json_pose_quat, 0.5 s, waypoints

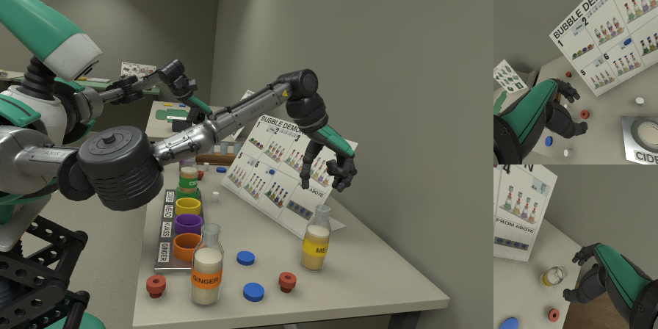R 719 -265 1010, -1 0 -100, 100 0 -1, 60, tips 15 9 124, 24 83 126, 6 85 125, -10 40 67, -22 39 60. L 506 210 988, 0 0 -100, -90 -43 0, 51, tips 15 -14 124, 24 -79 126, 6 -80 125, -10 -41 65, -21 -40 59. Base. Camera 385 -835 1231, 26 92 -30, 96 -24 12
{"right": {"position": [0.719, -0.265, 1.010], "rotation": [0.002, -0.708, -0.707, 0.003], "gripper": 0.060, "thumb": [0.015, 0.009, 0.124], "index": [0.024, 0.083, 0.126], "middle": [0.006, 0.085, 0.125], "ring": [-0.010, 0.040, 0.067], "little": [-0.022, 0.039, 0.060]}, "left": {"position": [0.506, 0.210, 0.988], "rotation": [0.000, 0.845, -0.536, 0.001], "gripper": 0.051, "thumb": [0.015, -0.014, 0.124], "index": [0.024, -0.079, 0.126], "middle": [0.006, -0.080, 0.125], "ring": [-0.010, -0.041, 0.065], "little": [-0.021, -0.040, 0.059]}, "base": [0.000, 0.000, 0.000]}

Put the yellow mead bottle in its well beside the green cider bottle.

{"right": {"position": [0.736, -0.258, 0.976], "rotation": [-0.002, -0.708, -0.706, 0.000], "gripper": 0.046, "thumb": [0.015, 0.016, 0.124], "index": [0.024, 0.079, 0.125], "middle": [0.006, 0.078, 0.125], "ring": [-0.010, 0.041, 0.066], "little": [-0.021, 0.039, 0.060]}, "left": {"thumb": [0.015, -0.014, 0.125], "index": [0.024, -0.080, 0.126]}}
